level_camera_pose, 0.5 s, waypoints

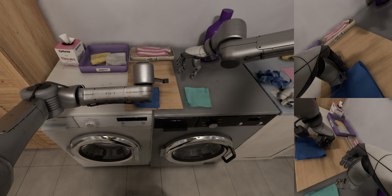R 177 412 505, 0 100 0, -68 0 73, 40, tips 14 23 134, 25 79 135, 7 79 135, -11 79 132. L 1 526 526, -1 100 7, 2 7 -100, 0, tips 18 -47 132, 24 -61 135, 7 -59 134, -11 -56 131. Base. Head 0 49. Camera 548, 0 76 66, 100 0 0
R544603376500600500432500573040t500500500i500500500m500500500r500500500 L500632381499600507502507400000t500500500i500500500m500500500r500500500 B500500500 E500500

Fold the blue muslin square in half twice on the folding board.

L500624381500600503502503400000t501487495i499510496m500503499
